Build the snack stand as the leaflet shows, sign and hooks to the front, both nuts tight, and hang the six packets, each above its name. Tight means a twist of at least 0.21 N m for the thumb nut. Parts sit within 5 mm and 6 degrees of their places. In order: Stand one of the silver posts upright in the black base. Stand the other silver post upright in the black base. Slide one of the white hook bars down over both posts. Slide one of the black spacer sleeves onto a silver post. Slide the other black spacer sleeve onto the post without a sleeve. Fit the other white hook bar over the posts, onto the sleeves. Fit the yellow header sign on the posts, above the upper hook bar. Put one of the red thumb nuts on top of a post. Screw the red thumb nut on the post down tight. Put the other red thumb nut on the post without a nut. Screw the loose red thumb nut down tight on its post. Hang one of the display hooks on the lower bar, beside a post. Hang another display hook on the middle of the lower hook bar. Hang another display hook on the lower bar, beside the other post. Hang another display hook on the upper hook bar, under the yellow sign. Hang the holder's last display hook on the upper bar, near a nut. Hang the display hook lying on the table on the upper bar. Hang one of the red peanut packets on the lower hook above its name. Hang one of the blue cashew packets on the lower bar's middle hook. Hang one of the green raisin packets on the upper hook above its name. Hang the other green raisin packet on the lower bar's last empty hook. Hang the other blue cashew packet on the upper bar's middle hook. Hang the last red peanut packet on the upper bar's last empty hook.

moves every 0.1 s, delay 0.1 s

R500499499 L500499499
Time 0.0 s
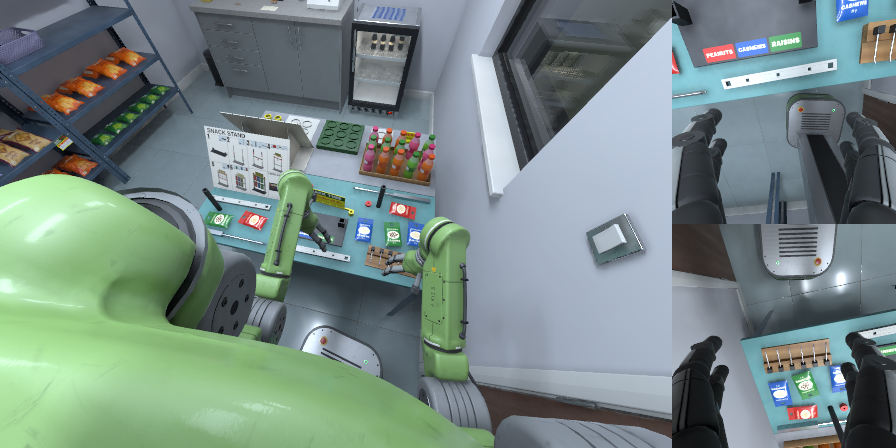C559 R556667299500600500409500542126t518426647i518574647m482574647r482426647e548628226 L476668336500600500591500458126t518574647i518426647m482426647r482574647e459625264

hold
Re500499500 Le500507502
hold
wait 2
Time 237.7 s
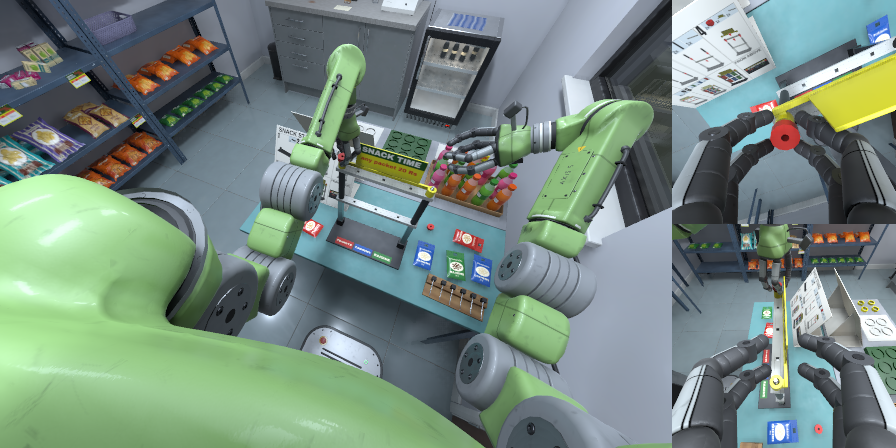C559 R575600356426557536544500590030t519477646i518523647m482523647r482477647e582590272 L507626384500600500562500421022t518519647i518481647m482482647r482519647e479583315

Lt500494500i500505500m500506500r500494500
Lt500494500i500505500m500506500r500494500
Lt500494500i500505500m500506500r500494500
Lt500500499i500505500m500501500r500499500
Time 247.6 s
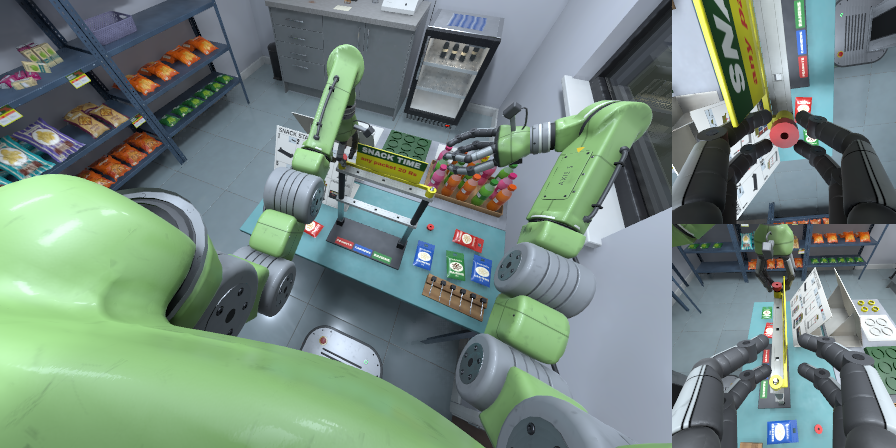C559 R575600356426557536544500590030t519477646i518523647m482523647r482477647e582591272 L507626384500600499449499414024t518519647i518480647m482480647r482519647e480587316

L499499498501456500500
L499499499500456500500e501494501
Re501500502 L500499499500456500500e501496502
L499499499500456500500e501499502
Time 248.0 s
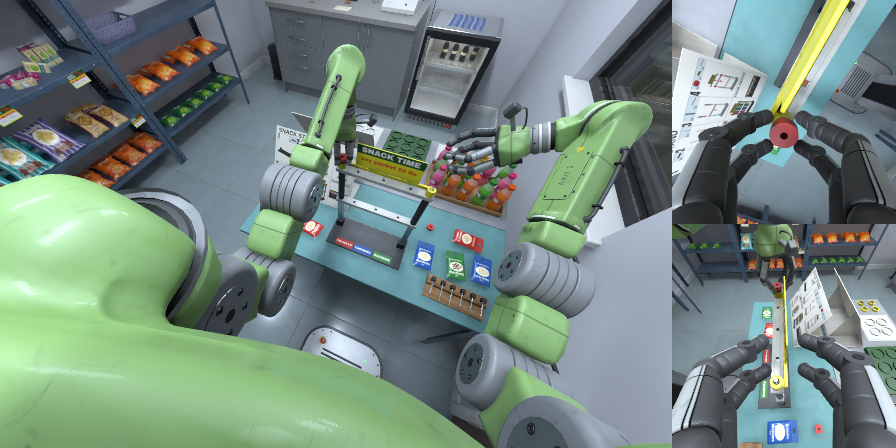C559 R575600356426557536544499590030t519477646i518523647m482523647r482477647e582591272 L507625384500600500510500400023t518519647i518481647m482481647r482519647e479584315

L500499499500458500500e501500502
L500500498500473500500
hold
L499499498
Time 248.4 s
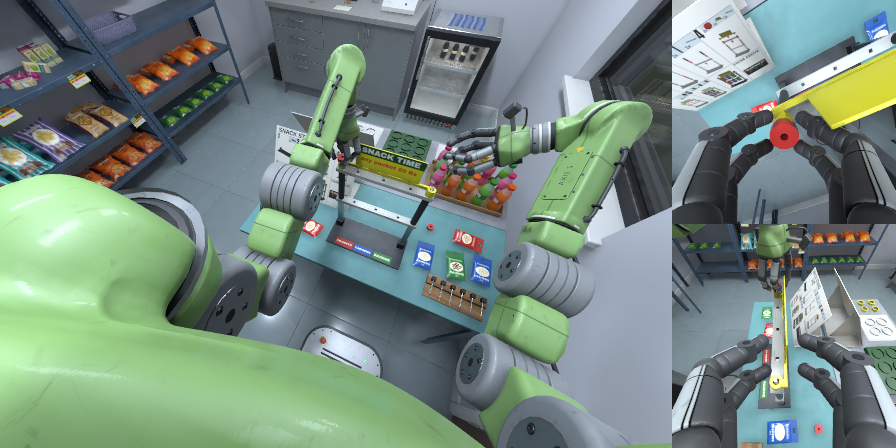C559 R575600356426557536544500590030t519477646i518523647m482523647r482477647e582591272 L507626384500600500561500421023t518519647i518481647m482481647r482519647e479583315

hold
Lt500497500i500503500m500503500r500497500
Lt500495500i500505500m500505500r500495500
Lt500495500i500505500m500505500r500495500
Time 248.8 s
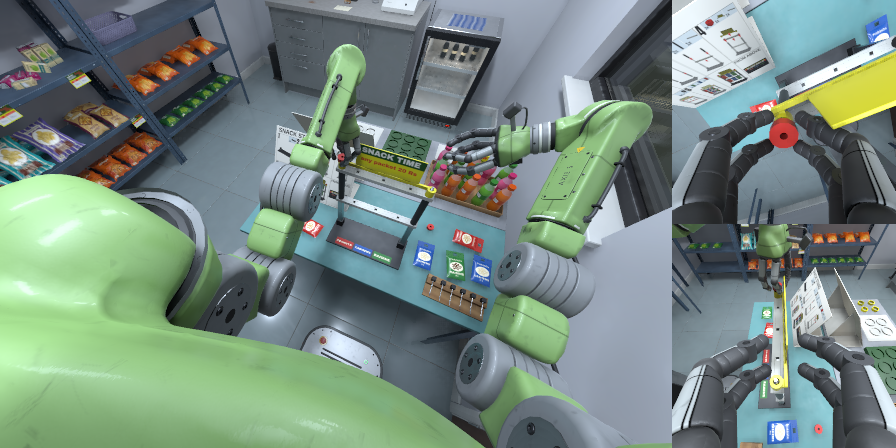C559 R575600356426557536544500590030t519477646i518523647m482523647r482477647e582591272 L507626384500600500561500421020t518518647i518482647m482482647r482518647e479583315

Lt500495500i500505500m500505500r500495500
Lt500495500i500505500m500505500r500495500
Lt500495500i500505500m500506500r500495500
Lt500500499i500505500m500501500r500495500
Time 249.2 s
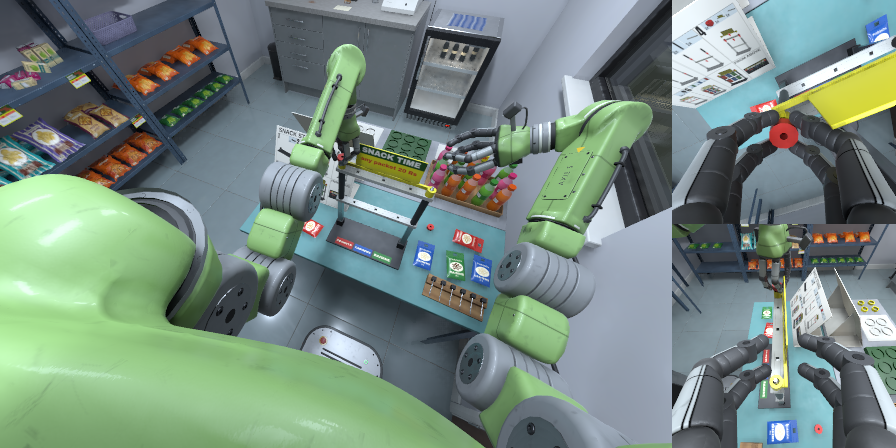C559 R575600356426557536544500590030t519477646i518523647m482523647r482477647e582591272 L507625384500600500561500421008t518512647i518488647m482486647r482513647e479583315

Lt500498499i500501499m500503499r500498499
L499500499500502500500t500494498i500506497m500509496r500493497
L499499499500512500500t500490497i500511495m500514494r500488495
L499499499500523500500t500488495i500515493m500518492r500484493
L499499499500528500500m500516493
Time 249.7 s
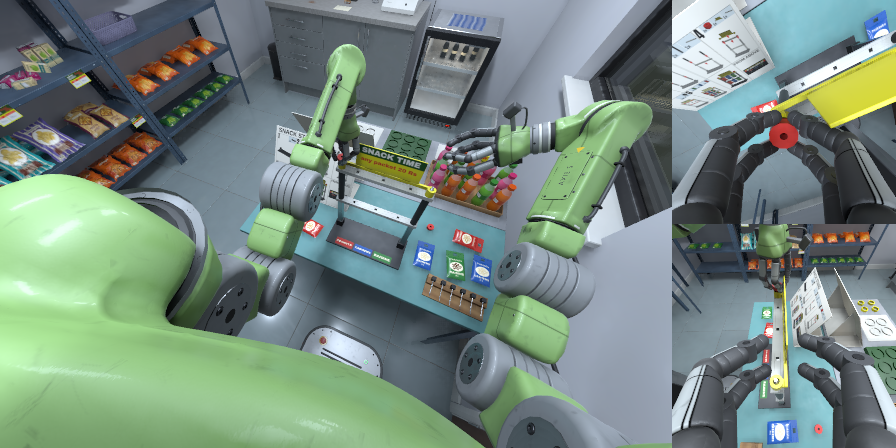C559 R575600356426557536544500590030t519477646i518523647m482523647r482477647e582591272 L507626384500600500555500417004t519510647i518490646m482488647r482511647e479583315

L499499498500529500500
L499498498500530499500
L500498498500530499500
L500499499501530500500
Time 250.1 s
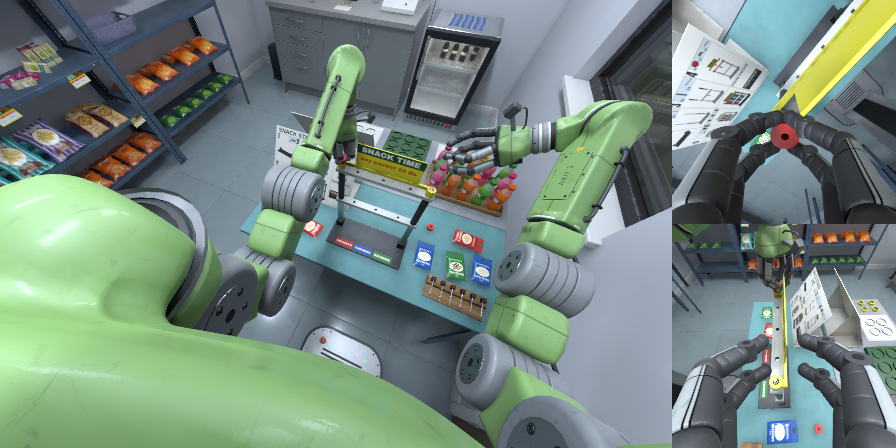C559 R575600356426557536544500590030t519477646i518523647m482523647r482477647e582591272 L506626384500600499516499401000t519506645i518492645m482489646r482511647e479585315

L500499498501530500500
L499499498500530500500
L499499499500529500500
L499499499500529500500
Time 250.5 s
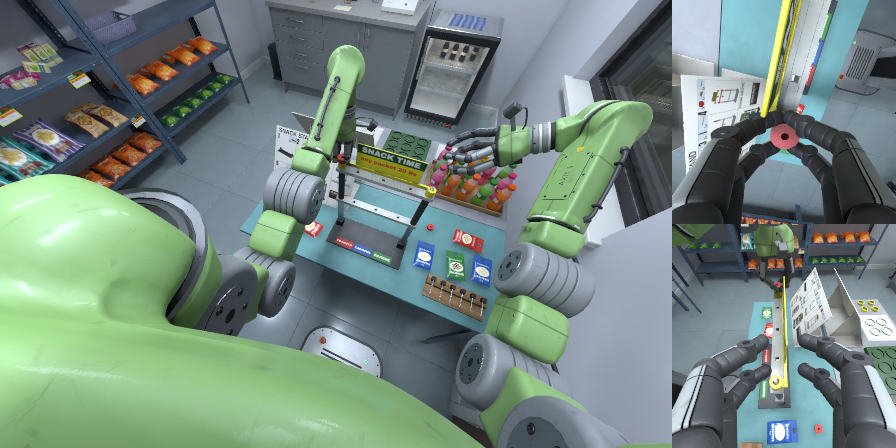C559 R575600356426557536544500590030t519477646i518523647m482523647r482477647e582591272 L507626384500600500473500404000t519506645i518492645m482490646r482511647e480588316

L499499498500527500500
L499499498500518500500
Le499486500
Le499485500
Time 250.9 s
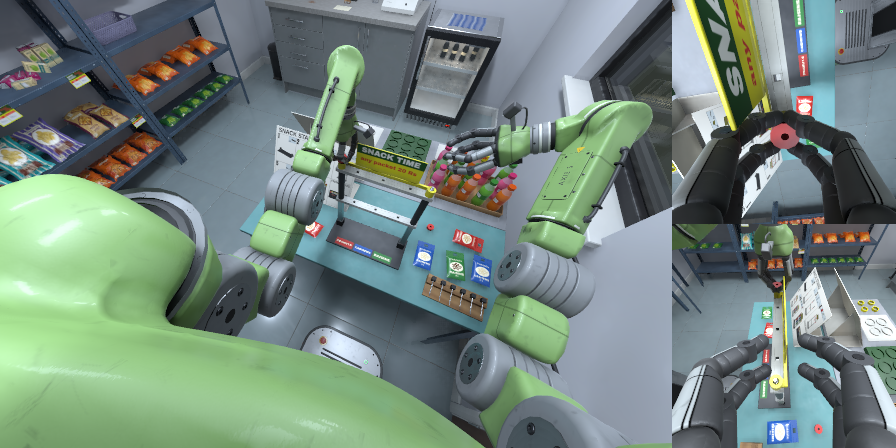C559 R575600356426557536544500590030t519477646i518523647m482523647r482477647e582591272 L507626384500600500440500420000t519506645i518492645m482490646r482511647e480589316

Le499485500
Le499485500
Le499485500
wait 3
Lt499496498i500510495m500513494r500487494
Lt499502500i500502498m500504497r500495497
Lt499510502i500492501m500495500r500505500
Lt499512501i500489501m500492500r500508500
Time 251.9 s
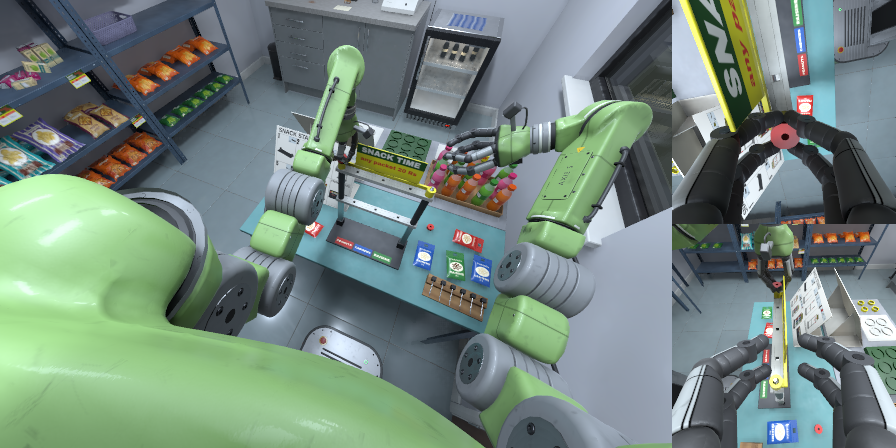C559 R575600356426557536544500590030t519477646i518523647m482523647r482477647e582591272 L507626384500600500440500420000t519507645i518492645m482489646r482512646e480589316

Lt499513502i500488502m500491501r500508501
L499500499t499510501i500494501m500494501r500506500
Lt499507501m500498500
hold
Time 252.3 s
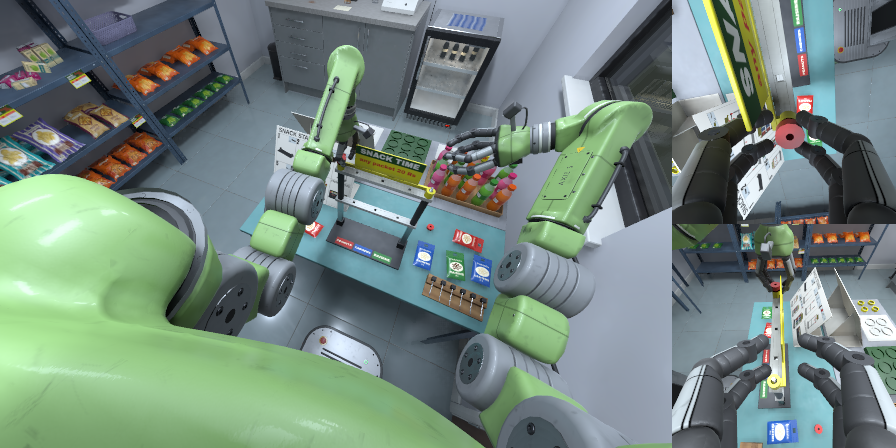C559 R575600356426557536544500590030t519477646i518523647m482523647r482477647e582591272 L507626384500600500440500420024t518521647i518481647m482481647r482520647e480589316

Lt500498500r500499500
Lt500497500
L499500498500490500500t500497500r500498500
L500500498500473500500
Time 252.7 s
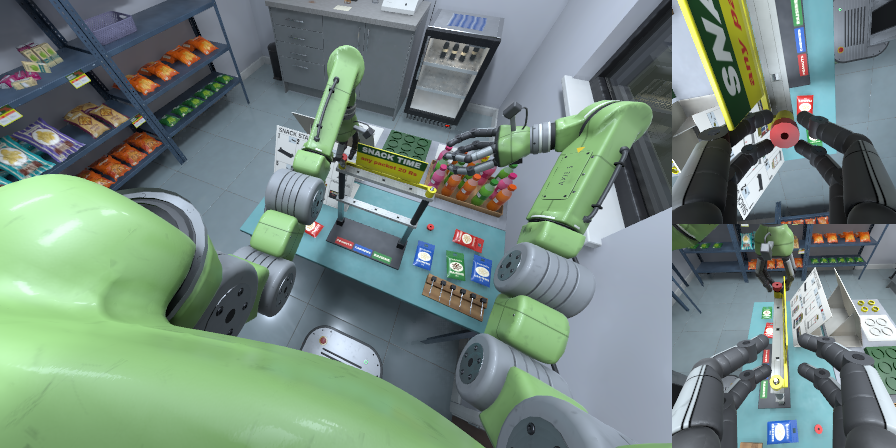C559 R575600356426557536544500590030t519477646i518523647m482523647r482477647e582591272 L507626385500600500441500420024t518520647i518481647m482481646r482520647e480589316

L500500498500460500500
L499499499500456499500
L499499499500455499500
L499499498500455500500
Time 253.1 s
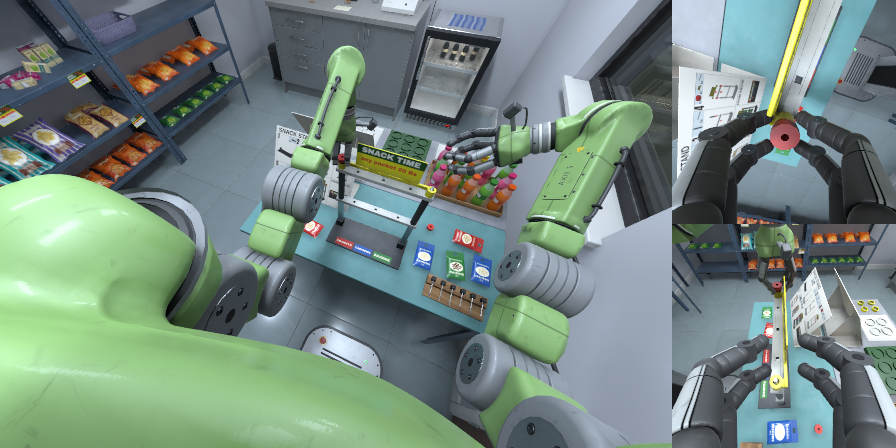C559 R575600356426557536544500590030t519477646i518523647m482523647r482477647e582591272 L506626384501600500493500400023t518519647i518481647m482481646r482519647e479586315

L499499498500456500500e501495500
L499499498500456500500e501501502
L499499499500465500500e501501503
L500499499501482500500e501500502
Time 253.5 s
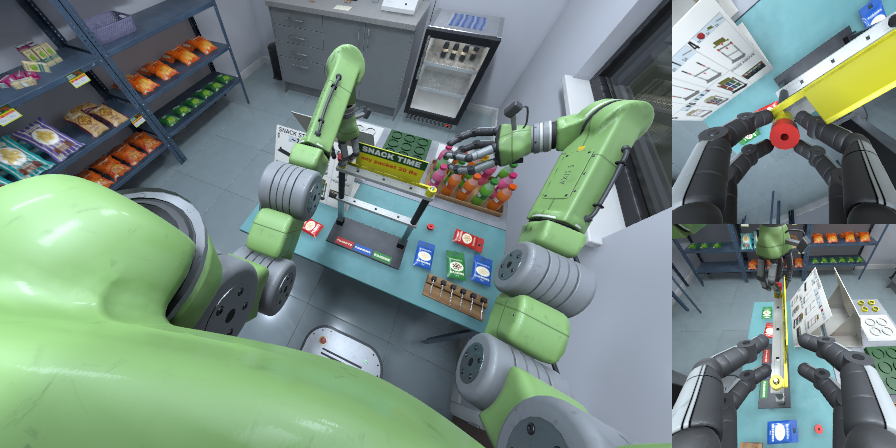C559 R575599356426557536544500590030t519477646i518523647m482523647r482477647e582590272 L507625384500600500554499416023t518519647i518481647m482481646r482519647e479583315

Le501500502
hold
L499499498500501500500
Lt500495500i500505500m500504500r500495500
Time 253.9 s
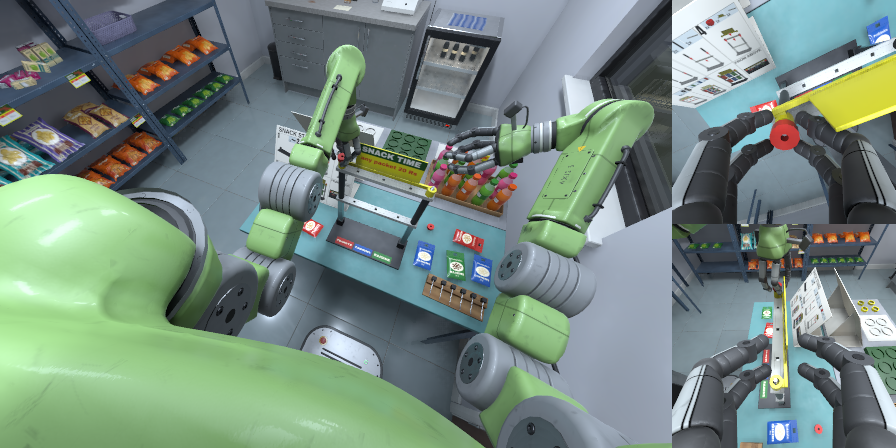C559 R575600356426557536544500590030t519477646i518523647m482523647r482477647e582590272 L507626384500600500562500421023t518519647i518481647m482481646r482519647e479583314

hold
Lt500495500i500505500m500504500r500495500
Lt500495500i500505500m500504500r500495500
Lt500495500i500505500m500504500r500495500
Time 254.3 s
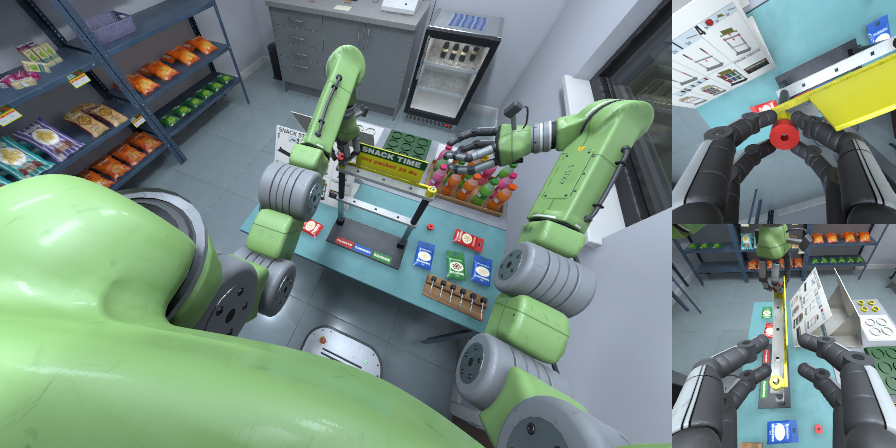C559 R575600356426557536544500590030t519477646i518523647m482523647r482477647e582590272 L507626384500600500561500421012t518514647i518485647m482485646r482514647e479583314

Lt500495500i500505500m500504500r500495500
Lt500500499i500501499m500505500r500500499
L499499499t500497498i500505498m500503499r500496498
L499499499500506500500t500493497i500511496m500508497r500490496
L499499499500518500500t500489496i500514494m500511495r500485494
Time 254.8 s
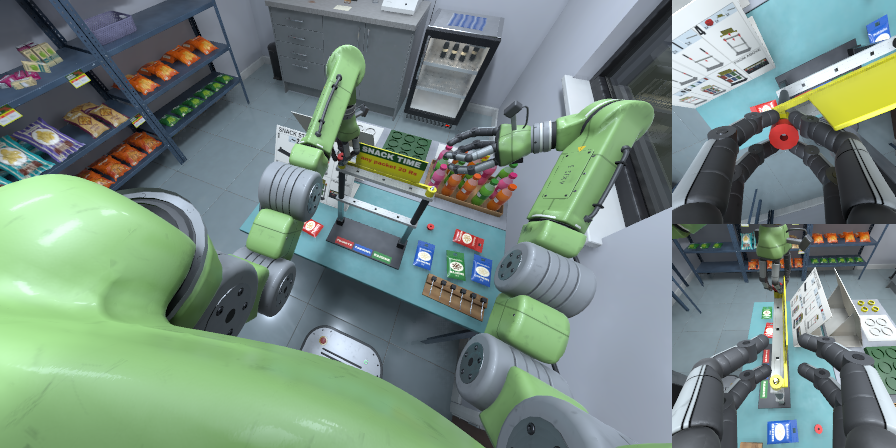C559 R575600356426557536544500590030t519477646i518523647m482523647r482477647e582590272 L507626384500600500561500421008t518512647i518488647m482488647r482513647e479583315

L499499499500527500500t500492497i500511495m500508496r500488495
L500498498500530500500i500511495m500508496
L499498498500530500500
L499499498500530500500
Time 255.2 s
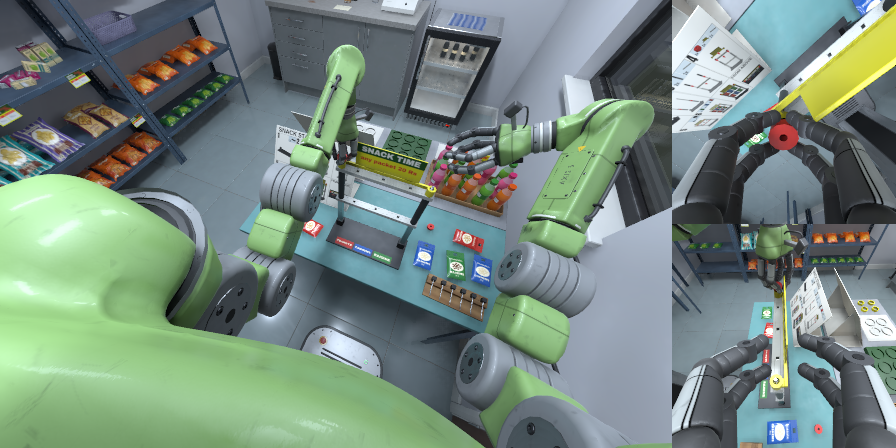C559 R575600356426557536544500590030t519477646i518523647m482523647r482477647e582590272 L506626384500600500532500405004t519509646i518489647m482489646r482511646e479584315

L499499499500530500500
L500499498500530500500e501501503
L500499498500530500500e501500502
L499499498500530500500e501500502
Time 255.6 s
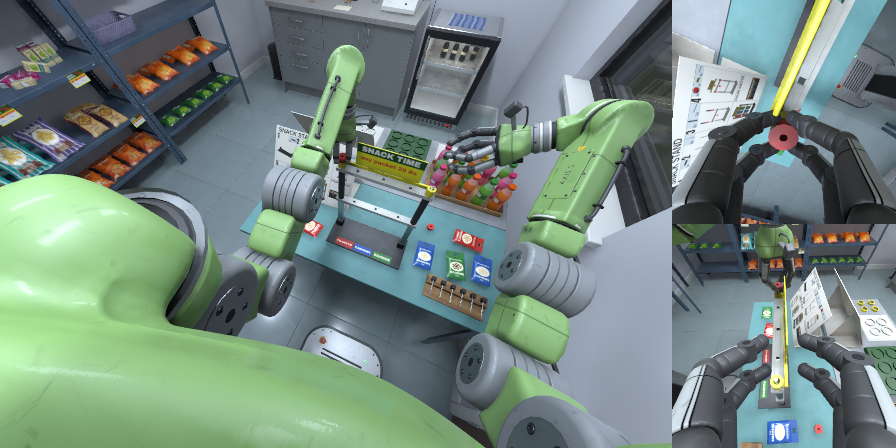C559 R575600356426557536544500590030t519477646i518523647m482523647r482477647e582591272 L506626384500600500489500401004t519509646i518489646m482489646r482511646e479586315

L499498498500530500500e501500502
L500498498500529500500e501499502
L500498499500523500500e501497502
L500498499500512500500
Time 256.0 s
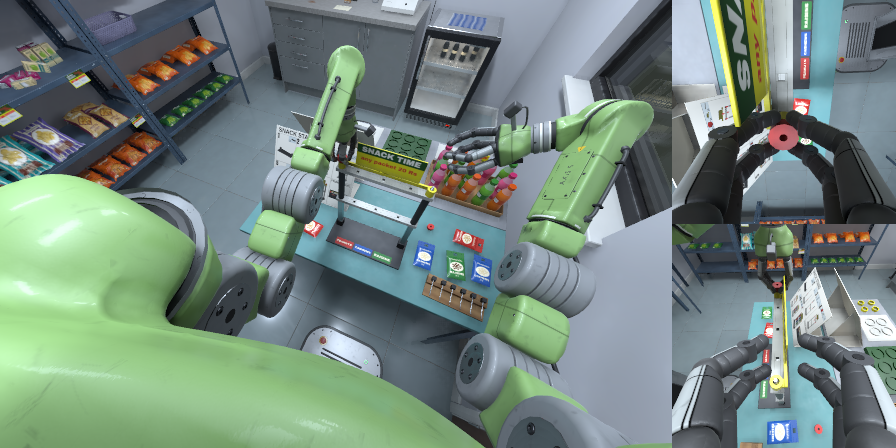C559 R575600356426557536544500590030t519477646i518523647m482523647r482477647e582591272 L507626384500600500448500415004t519509646i518489646m482489646r482511646e479586315

hold
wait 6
Lt500497499i500506498m500504498r500494498
Lt500501500i500501500m500501500r500499500
L500498498i500499500m500499500r500501500
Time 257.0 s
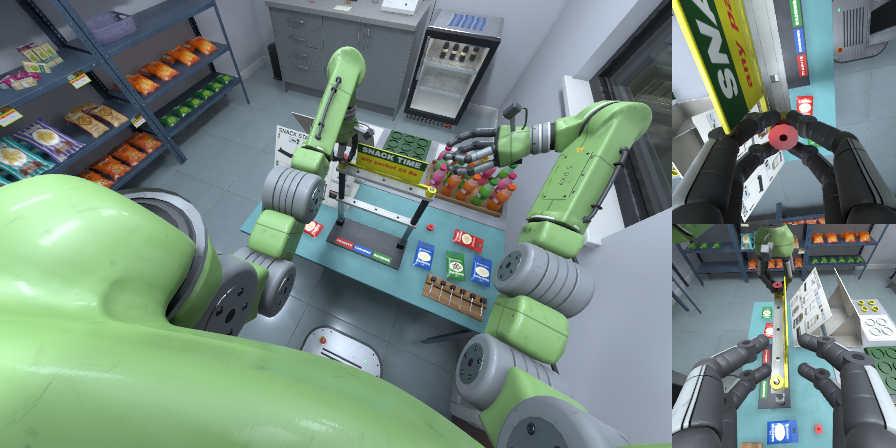C559 R575600356426557536544500590030t519477646i518523647m482523647r482477647e582591272 L507627384500600499439500421006t519510646i518488647m482488646r482512647e479586315

Lt500501500i500499500m500498500r500501500
Lt500502499i500498499r500502499
Lt500503500i500497500m500497500r500502500
Lt500508500i500494500m500493500r500507500
L499499498i500495500
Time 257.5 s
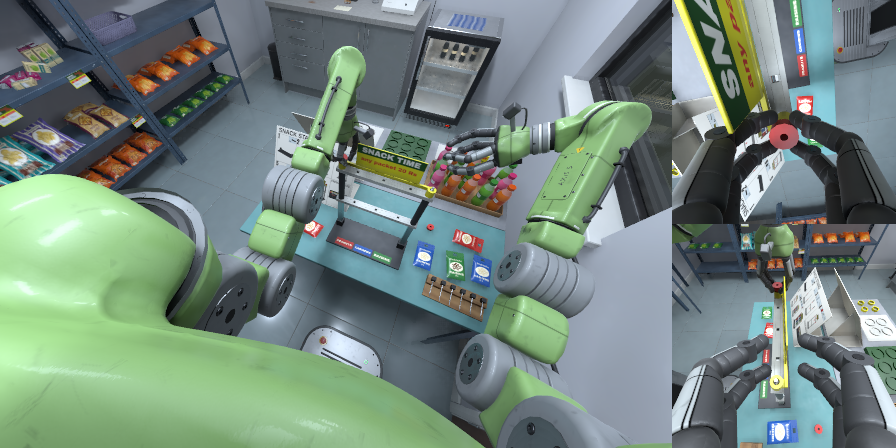C559 R575600356426557536544500590030t519477646i518523647m482523647r482477647e582591272 L507626384500600500439500421012t519513646i518485647m482485646r482515647e480586315

Lt500504500m500497500
Lr500501500
L499500499500490500500
L499500499500472500500
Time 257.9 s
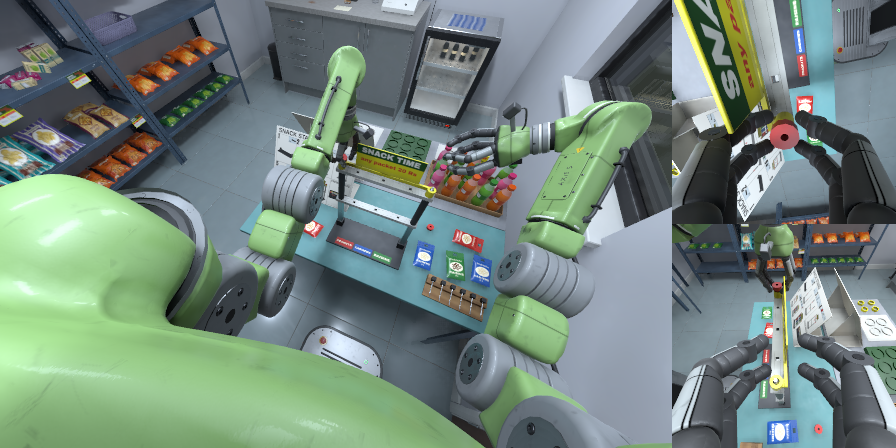C559 R575600356426557536544500590030t519477646i518523647m482523647r482477647e582591272 L507626384500600499440500420022t519519646i518481647m482481646r482520647e479586315

L499499499500460500500
L499499498501456500500e500496501
L499499498501455500500e501501502
L499499498500455500500e501502502
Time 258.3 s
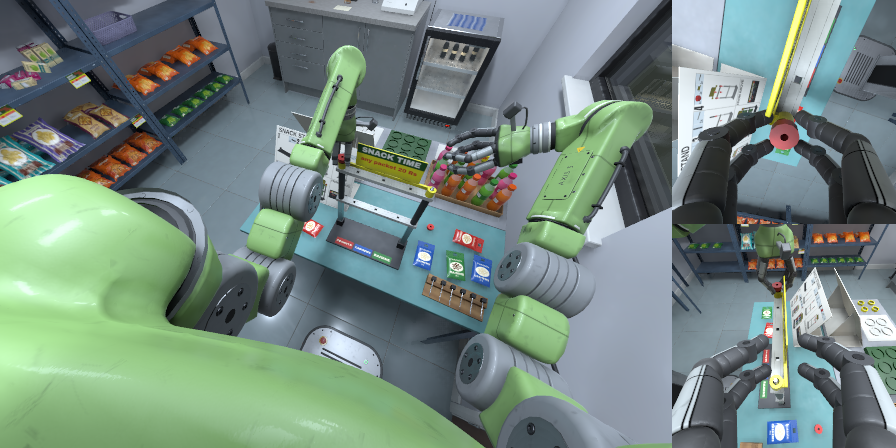C559 R575600356426557536544500590030t519477646i518523647m482523647r482477647e582590272 L507626384500600500493500400022t519519646i518481647m482481646r482520647e479583314

L500498499500455500500e501500503
L500499499500455500500e501500502
L500499499500465500500e501500502
Re501498502 L499499499500482500500e500502502
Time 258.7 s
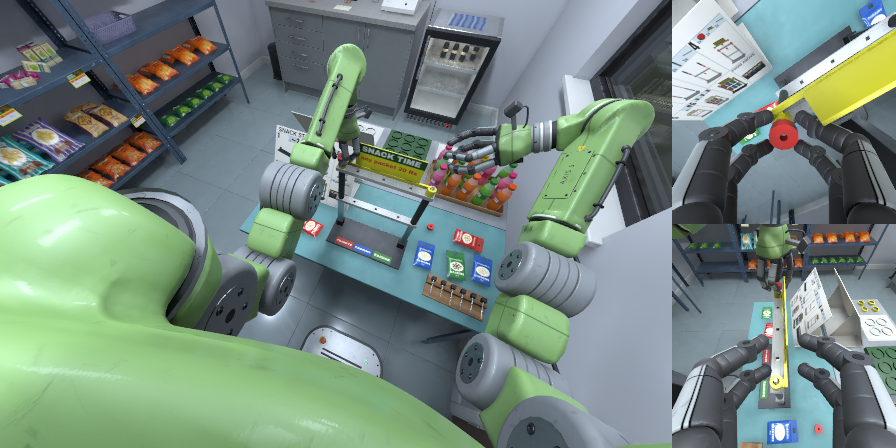C559 R575600356426557536544500590030t519477646i518523647m482523647r482477647e582590272 L507625384500600500555500416022t519519646i518481647m482481646r482520647e479583315

hold
hold
L499500498
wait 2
L499500498
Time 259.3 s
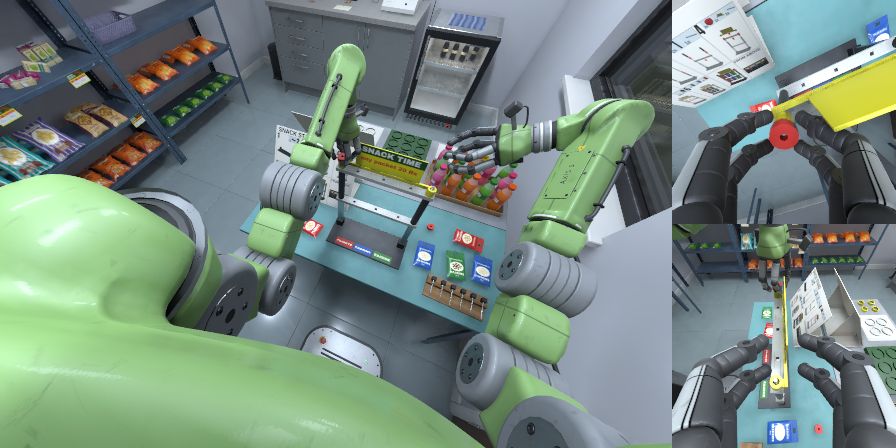C559 R575600356426557536544500590030t519477646i518523647m482523647r482477647e582590272 L507625384500600500562500421022t519519646i518481647m482481646r482520647e479583315

L499501498
hold
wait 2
Lt500496500i500505500m500504500r500494500
hold
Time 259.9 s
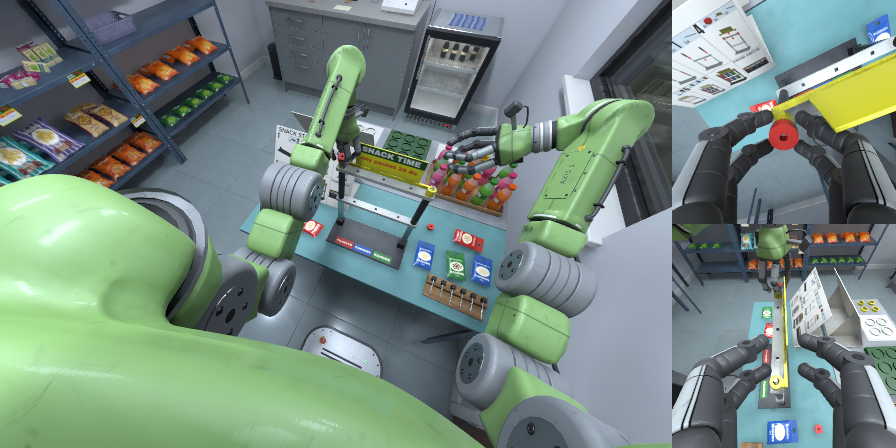C559 R575599356426557536544500590030t519477646i518523647m482523647r482477647e582590272 L507626384500600500562500421022t519519646i518481647m482481646r482520647e479584315

Lt500496500i500505500m500504500r500494500
Lt500496500i500505500m500504500r500494500
Lt500496501i500505500m500504501r500494500
Lt500496500i500506499m500504500r500494499
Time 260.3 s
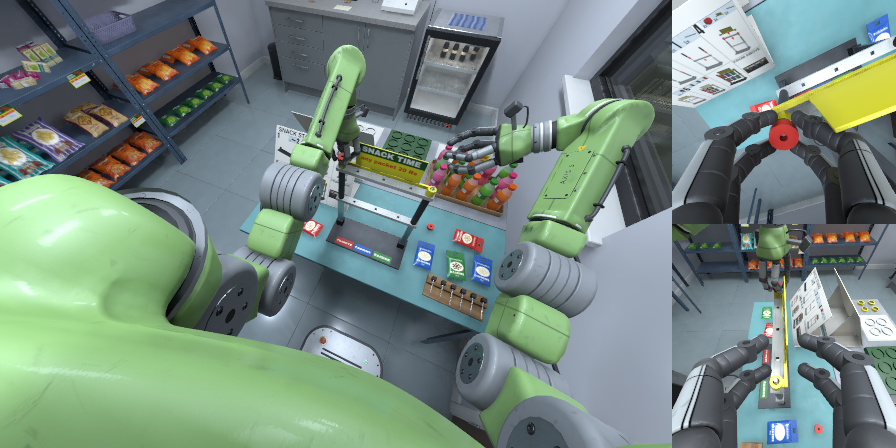C559 R575600356426557536544500590030t519477646i518523647m482523647r482477647e582590272 L507626384500600500562500421012t519514646i518486647m482486646r482513647e479584315

Lt500495500i500506499m500505500r500493499
Lt500494499i500506499m500506499r500493499
Li500506499
Lt500494499i500507499m500507499
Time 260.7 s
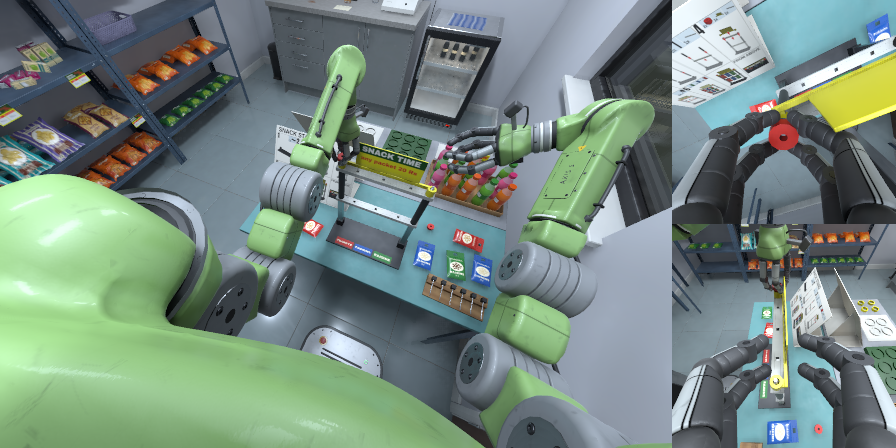C559 R575599356426557536544500590030t519477646i518523647m482523647r482477647e582590272 L507626384500600500562500421005t519509647i518488648m482489647r482510648e479583315

L499499499501507500500i500508499
L499499499501518500500t499497498i500506497m500505498r500493497
L499499499500526500500t499492496i500512494m500511495r500486494
L499499499499529500500t499488494i500518491m500516492r500480491
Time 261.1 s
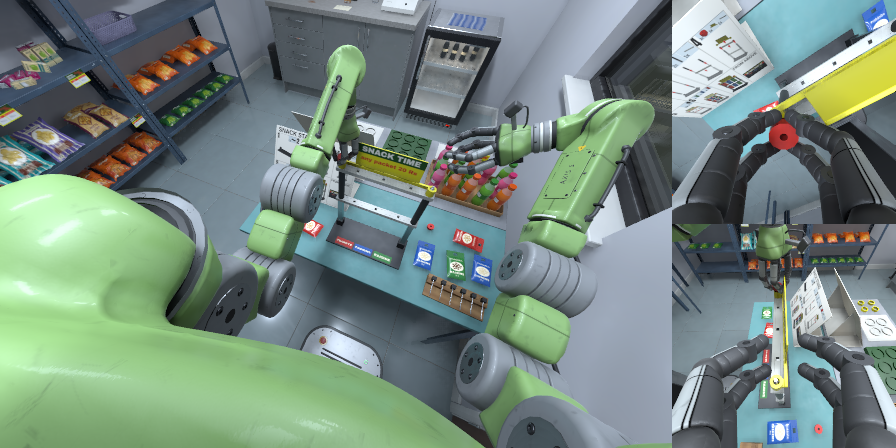C559 R575600356426557536544500590030t519477646i518523647m482523647r482477647e582590272 L507626384500600500548500412002t519508647i518490648m482491647r482509648e479584315

L499499499500530499500t499487495i500519492m500517492r500480491
L499498499500530499500i500518492
L499498498500530500500t499489495e501499502
L500498499500530500500e501497502
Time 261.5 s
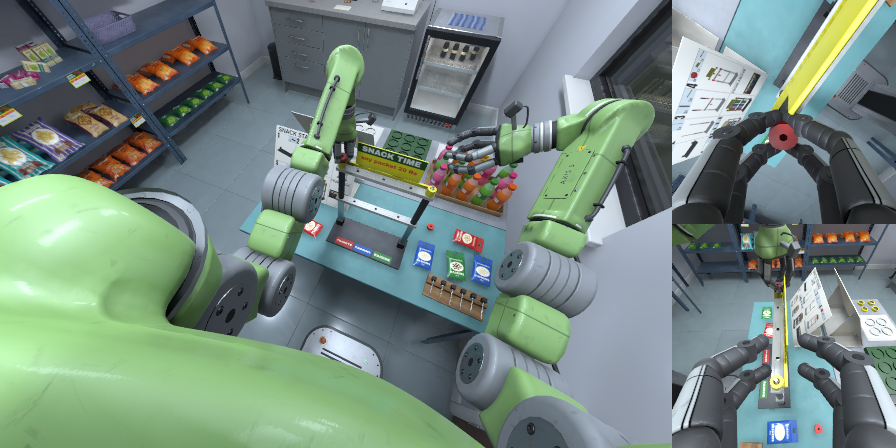C559 R575600356426557536544500590030t519477646i518523647m482523647r482477647e582590272 L506626384501600499506499400000t519505647i518491647m482492647r482507647e479586315

L500499499501529500500e501500503
L500499499501529500500e501500502
L500499498500530500500
L500499498500530500500
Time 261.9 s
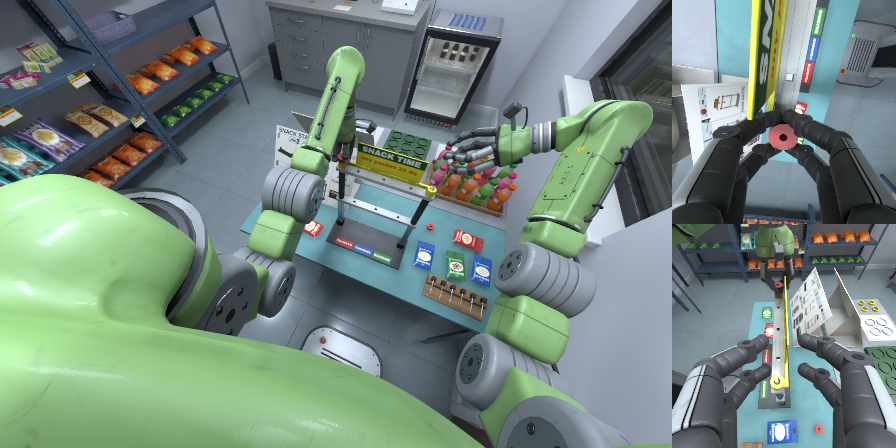C559 R575600356426557536544499590030t519477646i518523647m482523647r482477647e582591272 L507627384500600500463500407000t520505647i518491647m482492647r482507647e479586315

Re501501502 L499499498500523500500e501499502
L499499498500512500500
hold
hold
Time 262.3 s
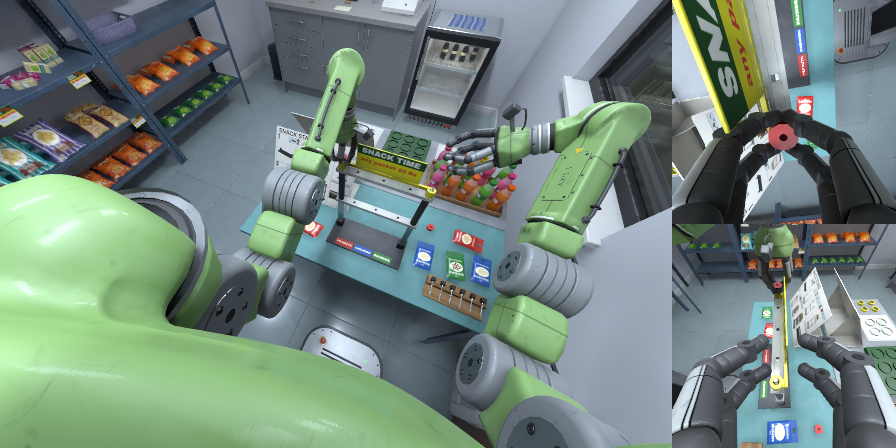C559 R575601356426557536544500590030t519477646i518523647m482523647r482477647e582591272 L507627384500600500439500420000t520505647i518491647m482492647r482507647e479587315

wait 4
L500498499
hold
hold
hold
Lt499492496i500516493m500514494r500484493
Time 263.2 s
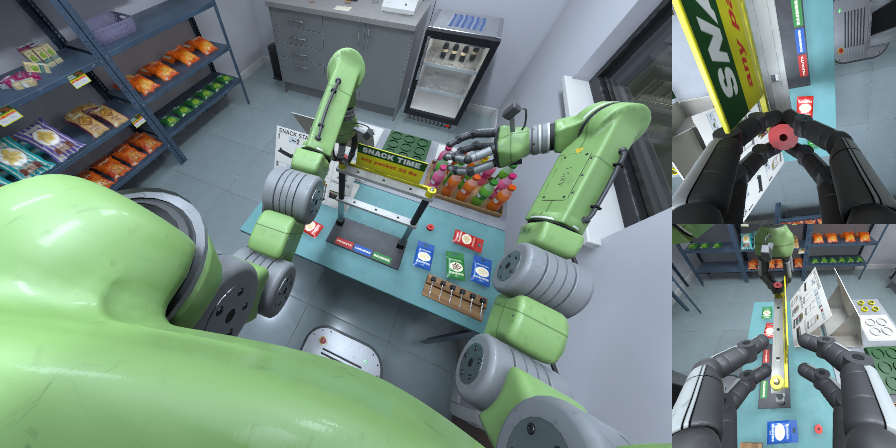C559 R575601356426557536544500590030t519477646i518523647m482523647r482477647e582591272 L507627384500600500440500420000t520505647i518491647m482492647r482507647e479587315

Lt499501498i500506496m500504497r500495496
Lt499510500i500494499m500493500r500508499
Lt499513500i500490499m500489500r500512499
Lt499512500i500489500m500488500r500512499
Lt499509500i500492500r500510500
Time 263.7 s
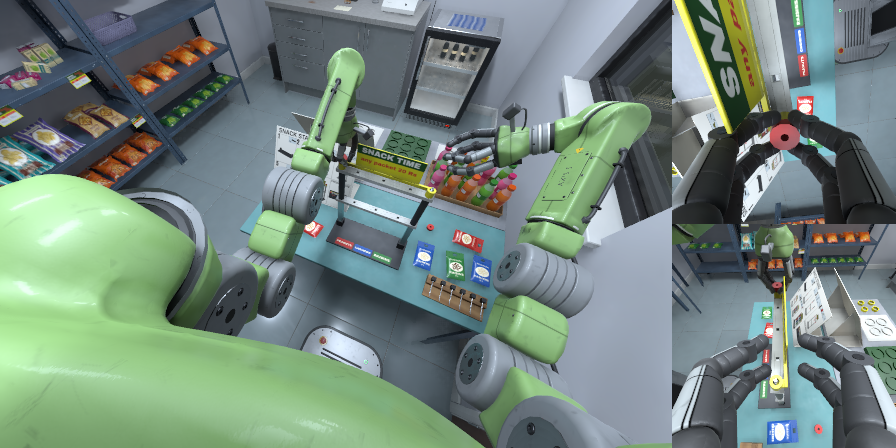C559 R575601356426557536544500590030t519477646i518523647m482523647r482477647e582591272 L507627384500600500440500420011t519514646i518487646m482487646r482513646e479587315

Lt499503500i500497500m500497500r500504500
Lt500499500r500500501
Li500501500m500501500r500498500
Lr500498500
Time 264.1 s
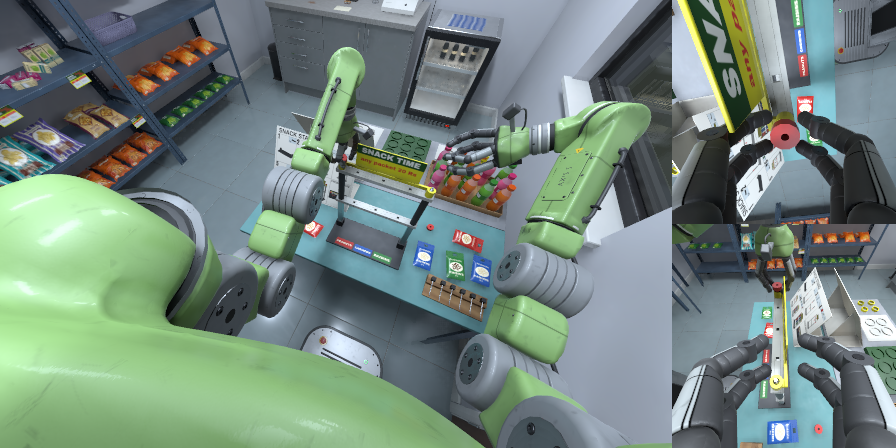C559 R575601356426557536544500590030t519477646i518523647m482523647r482477647e582591272 L507627385500600500440500420025t518521646i518480646m482480646r482521646e479587315

hold
hold
L499500498500490500500
L499500498500473500500
L499500498500460500500
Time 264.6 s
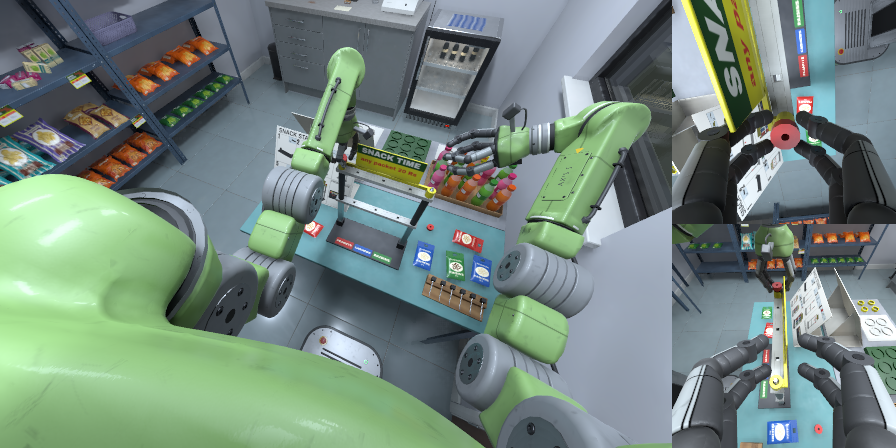C559 R575601356426557536544500590030t519477646i518523647m482523647r482477647e582591272 L507627384500600500444500417023t518520646i518481646m482481646r482519647e479586315

L499499499500456500500e501496501
L499499499500456500500e501500503
L499499499500455500500e501500503
L500499499500455500500e501500502
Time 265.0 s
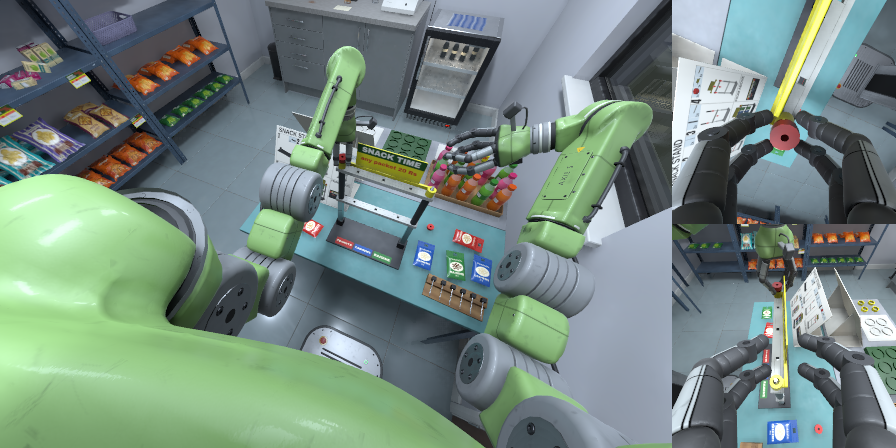C559 R575600356426557536544500590030t519477646i518523647m482523647r482477647e582591272 L507626384500600500501500400023t518520646i518481646m482481646r482519647e479584315

L499499498500455500500e501500502
L499499498500465500500e501500502
L499499498500483500500
hold
